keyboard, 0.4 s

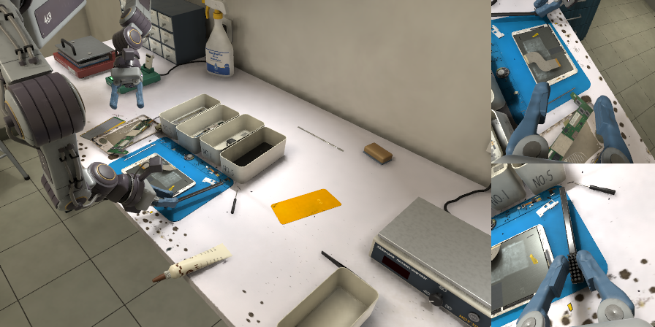R -173 621 657, 65 64 41, 53 0 -84, 10. L -309 517 910, 5 64 -76, -100 0 -7, 53. Base. Camera 658, 0 62 79, 100 0 0

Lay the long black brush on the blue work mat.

R> f11 q1 x3
